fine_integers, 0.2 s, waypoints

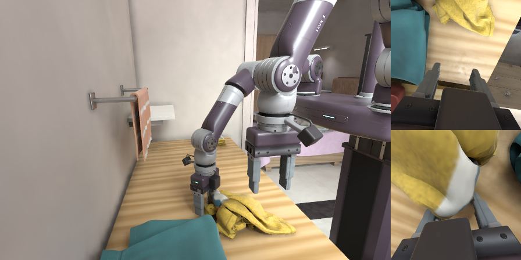R 530 42 794, 0 0 -100, 71 70 -1, 62. L 433 253 980, -1 0 -100, -100 0 1, 60. Base. Camera 643 624 1212, -14 -95 -26, -99 15 -3
53031,4250,79413,-12086,-28985,80,6208,43256,25280,98035,22131,-22196,-17,5978,0,0,0

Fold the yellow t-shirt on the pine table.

53066,4223,79185,-12090,-28982,85,6210,43262,25282,98072,22131,-22196,-20,5978,-15,2,1
